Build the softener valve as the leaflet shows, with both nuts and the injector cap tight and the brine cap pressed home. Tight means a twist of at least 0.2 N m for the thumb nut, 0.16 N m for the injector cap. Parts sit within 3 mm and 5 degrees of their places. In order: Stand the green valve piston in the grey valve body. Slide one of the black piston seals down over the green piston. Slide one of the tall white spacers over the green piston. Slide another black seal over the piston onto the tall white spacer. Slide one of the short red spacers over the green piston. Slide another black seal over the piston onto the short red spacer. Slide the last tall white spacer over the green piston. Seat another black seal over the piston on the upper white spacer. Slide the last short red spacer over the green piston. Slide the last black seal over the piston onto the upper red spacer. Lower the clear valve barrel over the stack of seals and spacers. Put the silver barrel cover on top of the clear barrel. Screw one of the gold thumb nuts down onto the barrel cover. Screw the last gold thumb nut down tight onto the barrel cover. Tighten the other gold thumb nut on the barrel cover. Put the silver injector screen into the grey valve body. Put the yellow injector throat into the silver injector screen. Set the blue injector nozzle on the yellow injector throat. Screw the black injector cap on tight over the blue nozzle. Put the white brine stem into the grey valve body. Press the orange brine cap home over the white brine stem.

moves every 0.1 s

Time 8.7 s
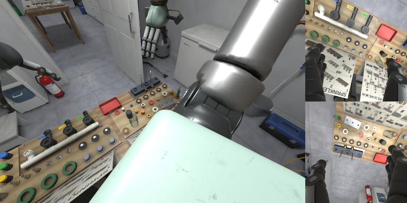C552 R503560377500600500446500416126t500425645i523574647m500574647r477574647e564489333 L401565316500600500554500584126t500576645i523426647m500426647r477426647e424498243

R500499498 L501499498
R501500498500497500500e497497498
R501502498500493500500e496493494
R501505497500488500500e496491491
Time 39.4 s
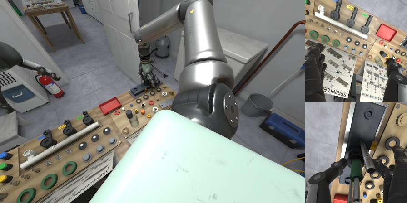C552 R486638412500600500584500446035t500473645i523580644m500526647r477580644e534524368 L401565316500600500554500584126t500576645i523426647m500426647r477426647e424498243

R501507499
R500503498
R500500498
Rt500503500i500502499m500493498r500502499
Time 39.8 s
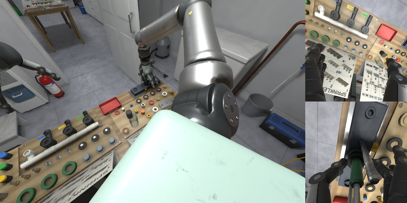C552 R486640412500600500584500446035t500473645i523580644m500526647r477580644e533525368 L401565316500600500554500584126t500576645i523426647m500426647r477426647e424498243

Ri500504497r500504497
Ri500505497r500505497
Rt500504499i500505497m500494498r500505497
Rt500503499i500503499m500495499r500503499
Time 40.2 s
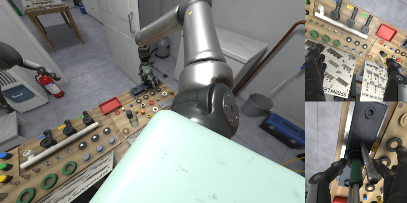C552 R486640412500600500584500446036t500472645i523585642m500525647r477585642e533525368 L401565316500600500554500584126t500576645i523426647m500426647r477426647e424498243

Rt500501500i500499501m500498500r500499501
Rt500499500i500496502m500500501r500496502
Ri500496502m500501500r500496502
Rt500499500
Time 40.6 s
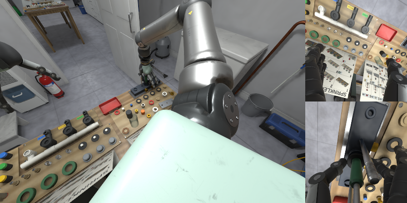C552 R486640412500600500584500446038t500471645i523583643m500527647r477583643e533525368 L401565316500600500554500584126t500576645i523426647m500426647r477426647e424498243

Rt500498500m500501499
Rt500496500m500503500
Rt500494500i500507496m500506500r500507496
Ri500513492r500513492
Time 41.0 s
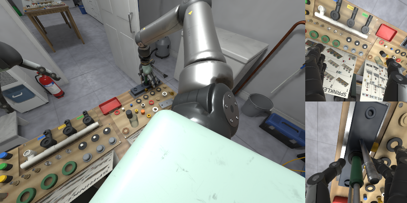C552 R486640412500600500584500446045t500467645i523585642m500531647r477585642e533525368 L401565316500600500554500584126t500576645i523426647m500426647r477426647e424498243

Ri500513491r500513491
Ri500513491r500513491
Ri500509493r500509493
R501497499i500507495r500507495
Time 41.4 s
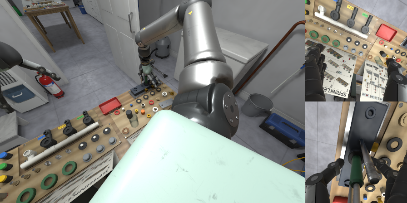C552 R486640412500600500584500446050t500465645i523601631m500533647r477601631e533525368 L401565316500600500554500584126t500576645i523426647m500426647r477426647e424498243

R500489499
R500479500i500502498r500502498
R500470500
R501464499e505488495
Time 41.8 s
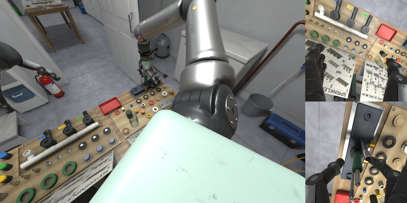C552 R486632413500600500584500446050t500465645i523602630m500533647r477602630e535522367 L401565316500600500554500584126t500576645i523426647m500426647r477426647e424498243

R500460498
R500462497
R500469498
R501478498
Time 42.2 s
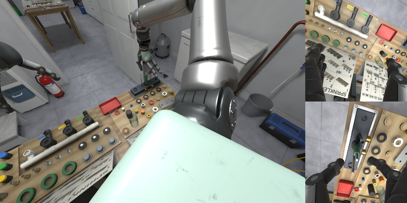C552 R486616412500600500584500446050t500465645i523603629m500533647r477603629e537515364 L401565316500600500554500584126t500576645i523426647m500426647r477426647e424498243

R501488499
hold
hold
hold
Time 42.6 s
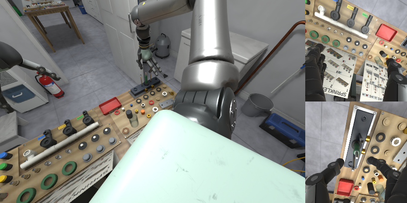C552 R486614413500600500584500446050t500465645i523603629m500533647r477603629e537514363 L401565316500600500554500584126t500576645i523426647m500426647r477426647e425498243

R509499492
R519499485
R528500478
R534502474
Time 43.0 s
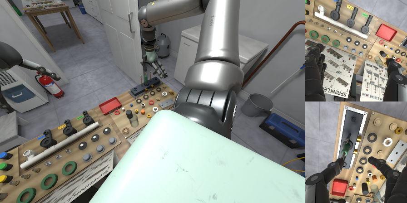C552 R495615406500600500584500446050t500465645i523603629m500533647r477603629e548515362 L401565316500600500554500584126t500576645i523426647m500426647r477426647e425498243

R536508473
R534515475e534513492
R530521477e524504491
R528524480
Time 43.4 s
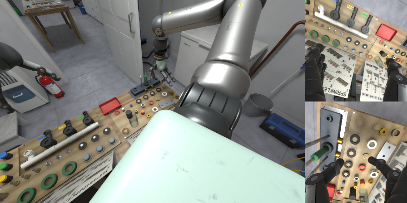C552 R509623396500600500584500446050t500465645i523603629m500533647r477603629e564520357 L401566316500600500554500584126t500576645i523426647m500426647r477426647e424498243

R528525481
R527527481
R521532486
R513535492
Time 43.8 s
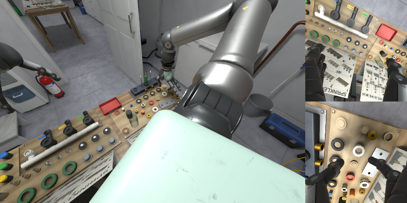C552 R519637390500600500584500446050t500465645i523603629m500533647r477603629e570521355 L401565316500600500554500584126t500576645i523426647m500426647r477426647e424498243

R506529496
R503520498
R501509498
hold
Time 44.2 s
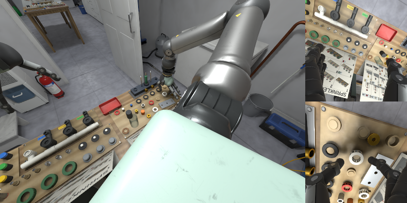C552 R520645389500600500584500446050t500465645i523603629m500533647r477603629e570526356 L401566316500600500554500584126t500576645i523426647m500426647r477426647e424498243

hold
hold
R500502498
R499506498
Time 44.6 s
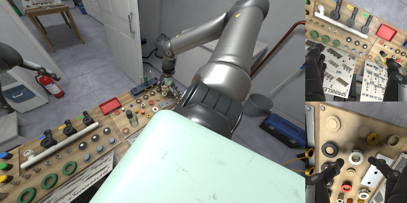C552 R520645389500600500584500446050t500465645i523603629m500533647r477603629e569526357 L401565316500600500554500584126t500576645i523426647m500426647r477426647e424498243

R499509497
R499510497
R499508497
R499505498
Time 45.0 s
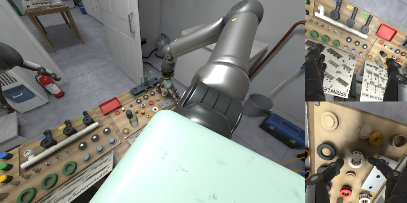C552 R519650388500600500584500446050t500465645i523603629m500533647r477603629e569530358 L401566316500600500554500584126t500576645i523426647m500426647r477426647e424498243

hold
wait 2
R501499498t500504500m500496500
Rt500508500m500493500
Rt500511500m500489500
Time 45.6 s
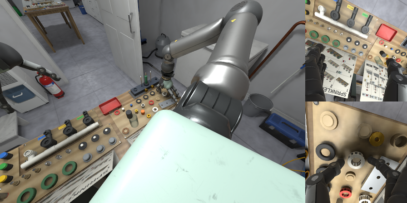C552 R519650388500600500584500446048t500466645i523603629m500532647r477603629e569530358 L401566316500600500554500584126t500576645i523426647m500426647r477426647e424498243

Rt500503499m500497499
Rt500506498i500497502m500492498r500497502
Rt500503500i500501500m500498500r500501500
Rt500501500i500501500m500499500r500501500
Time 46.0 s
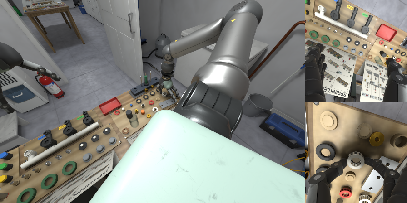C552 R519650388500600500584500446032t500474644i523601630m500524646r477601630e569530358 L401566316500600500554500584126t500576645i523426647m500426647r477426647e424498243

Rt500503499i500500501m500496499r500500501
Rt500506498i500494505m500490497r500494505
Rt500508498m500488496
Ri500494505r500494505
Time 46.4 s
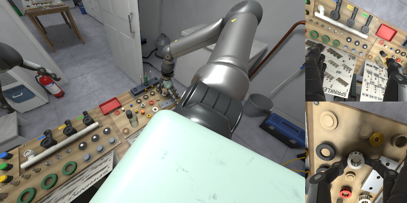C552 R519650388500600500584500446030t500475644i523598633m500523646r477598633e569530358 L401566316500600500554500584126t500576645i523426647m500426647r477426647e424498243

Rt500508498i500494505m500488497r500494505
R500498499i500493505r500493505
R500495498
R501493498i500495503r500495503
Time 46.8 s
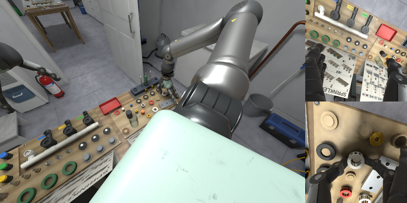C552 R519649388500600500584500446030t500475644i523591639m500523646r477591639e569530358 L401566316500600500554500584126t500576645i523426647m500426647r477426647e424498243

R501491498i500494504r500494504
R500490498i500493504r500493504
R499489498
R500490499
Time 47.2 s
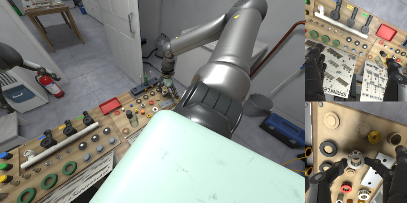C552 R519646388500600500584500446030t500475644i523584643m500523646r477584643e569527357 L401566316500600500554500584126t500576645i523426647m500426647r477426647e424498243

R500493499i500497501r500497501
R500496498
Ri500497501r500497501
Ri500496501r500496501
hold
